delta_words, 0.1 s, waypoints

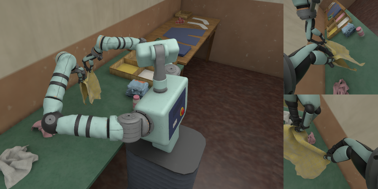R -302 620 1060, -3 100 1, -99 -4 13, 0, tips 18 33 105, 18 42 105, 4 38 104. L -318 619 934, -4 100 1, -13 1 -99, 0, tips 14 -46 102, 19 -54 105, 4 -30 100. Base. Camera 1016, 1 60 80, 100 -2 0

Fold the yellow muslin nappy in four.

R right 5 up 6 near 5 ccw 3 tipright 1t499530484i498482490m500492494 L right 13 up 7 near 6 cw 2t503478487i498519493m500500500 B500501500
